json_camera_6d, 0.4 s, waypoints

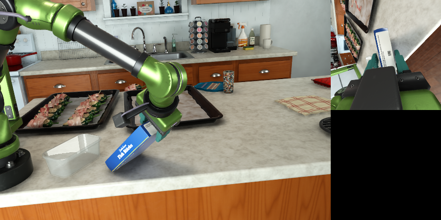R -29 42 703, -14 43 89, 65 72 -25, 48. Camera 1335, -6 -95 -32
{"arm": {"position": [-0.029, 0.042, 0.703], "rotation": [0.746, -0.544, 0.383, 0.651, 0.717, -0.249], "gripper": 0.048}}

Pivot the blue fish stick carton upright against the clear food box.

{"arm": {"position": [-0.080, -0.005, 0.730], "rotation": [0.633, -0.470, 0.616, 0.772, 0.445, -0.453], "gripper": 0.048}}
